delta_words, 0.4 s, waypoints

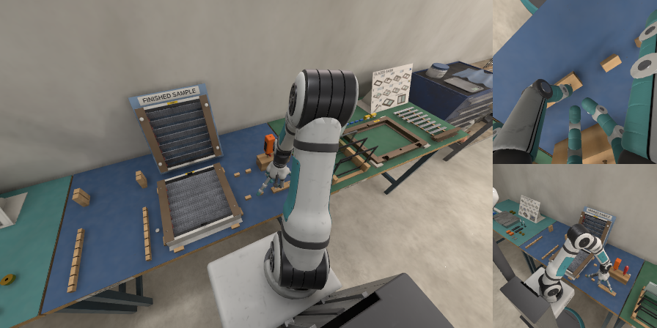R 147 768 523, -1 100 -1, -38 0 93, 22, tips 0 -19 146, 113 -37 129, 11 15 147, -11 16 147, -113 -37 129. Base. Camera 846, 0 77 64, 100 0 0

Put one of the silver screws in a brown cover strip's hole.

R right 13 down 7 away 4 ccw 1 tipright 1t500500500i500500500m500500500r500500500l500500500 B500500500
